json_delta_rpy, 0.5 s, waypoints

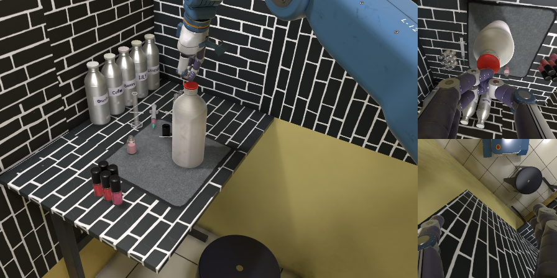R 549 -225 444, 0 0 -100, 0 100 0, 126, tips 0 -75 146, 12 74 147, -12 74 147. L 755 364 279, 25 5 -97, -72 67 -15, 0, tips 0 -3 142, 12 1 142, -12 -2 144. Camera -39 563 703, 75 -26 -61, -28 -96 7

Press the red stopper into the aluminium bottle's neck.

{"right": {"position": {"x": 0.2, "y": 0.1, "z": -0.6}, "rotation": {"roll": 0.0, "pitch": -0.1, "yaw": 0.0}}, "left": {"position": {"x": -2.5, "y": -3.8, "z": -0.1}, "rotation": {"roll": -4.3, "pitch": 0.2, "yaw": 17.9}, "thumb": {"thumb_x": 0.0, "thumb_y": 6.0, "thumb_z": 2.3}, "index": {"index_x": 0.0, "index_y": -7.2, "index_z": 4.3}, "middle": {"middle_x": 0.0, "middle_y": -5.4, "middle_z": 2.1}}}
